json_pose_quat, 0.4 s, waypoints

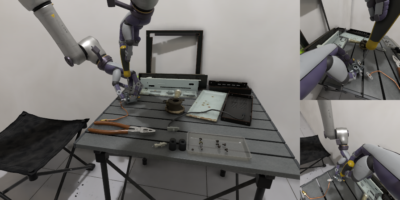R 572 28 183, -6 14 -99, 49 87 10, 14, tips 15 36 136, 24 69 139, 6 63 137, -11 28 71. L 602 62 23, -30 -55 -78, -88 48 0, 30, tips 17 -29 136, 24 -73 137, 5 -79 137, -11 -28 70. Camera 145 -487 320, 66 63 -40, 69 -72 -1
{"right": {"position": [0.572, 0.028, 0.183], "rotation": [0.045, -0.250, -0.965, -0.062], "gripper": 0.014, "thumb": [0.015, 0.036, 0.136], "index": [0.024, 0.069, 0.139], "middle": [0.006, 0.063, 0.137], "ring": [-0.011, 0.028, 0.071]}, "left": {"position": [0.602, 0.062, 0.023], "rotation": [0.285, 0.483, -0.811, 0.167], "gripper": 0.030, "thumb": [0.017, -0.029, 0.136], "index": [0.024, -0.073, 0.137], "middle": [0.005, -0.079, 0.137], "ring": [-0.011, -0.028, 0.070]}}

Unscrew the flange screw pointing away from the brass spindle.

{"right": {"position": [0.570, 0.028, 0.180], "rotation": [0.043, -0.115, -0.991, -0.050], "gripper": 0.000, "thumb": [0.017, 0.056, 0.129], "index": [0.023, 0.050, 0.132], "middle": [0.005, 0.060, 0.136], "ring": [-0.011, 0.027, 0.071]}, "left": {"position": [0.600, 0.061, 0.018], "rotation": [0.285, 0.482, -0.812, 0.166], "gripper": 0.015, "thumb": [0.013, -0.049, 0.130], "index": [0.025, -0.068, 0.136], "middle": [0.004, -0.062, 0.131], "ring": [-0.011, -0.028, 0.071]}}
